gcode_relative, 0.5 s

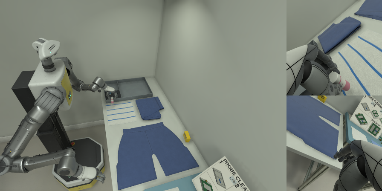R 249 -548 124, 0 0 -100, 98 -20 0, 104, tips 9 -10 133, 25 112 135, 7 113 135, -11 113 131. L 440 181 129, 0 0 -100, -100 5 0, 19, tips 16 -33 133, 25 -68 135, 7 -67 134, -11 -64 131. Base. Camera 393 -990 1159, 23 73 -65, 97 -25 6

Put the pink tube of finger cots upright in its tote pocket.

T2 G91 G1 X-7.9 Y66.8 Z-0.3 A0.0 B0.2 C1.6 S4.1
